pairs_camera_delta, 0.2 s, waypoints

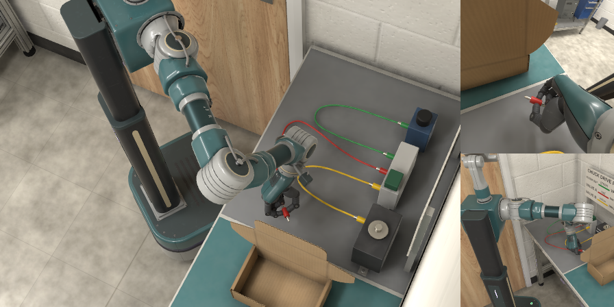R 149 160 1923, 36 69 63, -92 39 10, 1, tips 19 35 105, 18 57 107, 6 45 62, -10 43 56, -22 42 51. Base. Camera 1845, -10 -44 -89

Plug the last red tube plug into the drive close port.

position x=+50 y=+16 z=-13 rotation rx=-0.6 ry=-5.0 rz=-15.3 grip=-1 thumb thumb_x=+3 thumb_y=+22 thumb_z=-14 index index_x=+5 index_y=-22 index_z=-16 middle middle_x=+0 middle_y=+0 middle_z=+0 ring ring_x=+0 ring_y=+0 ring_z=+0 little little_x=+1 little_y=-1 little_z=+1 | base forward=+0 left=+0 turn_left=+0.0
